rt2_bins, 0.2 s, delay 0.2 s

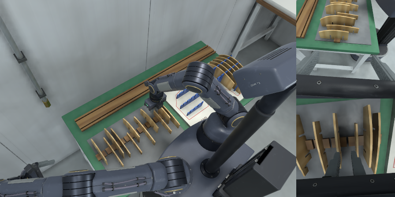R 382 -51 117, 0 0 -100, -11 -99 0, 22. L 395 511 211, -9 -76 -64, -99 11 0, 110. Base. Camera -22 465 1191, 37 -42 -83, -69 -72 5

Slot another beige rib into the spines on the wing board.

0 133 163 128 128 128 128 203 128 128 128 128 128 128 0 128 128 128
